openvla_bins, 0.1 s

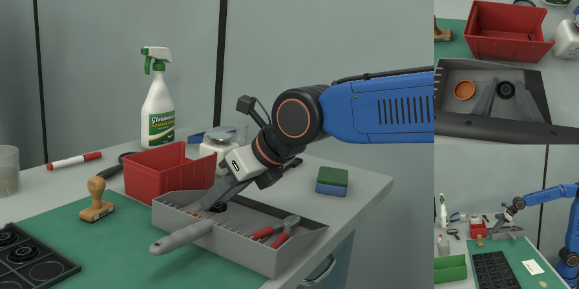R -2 105 808, -51 55 66, 70 -17 69, 38. Camera 1228, 6 -95 -30

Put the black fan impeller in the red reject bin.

128 124 128 127 128 128 57
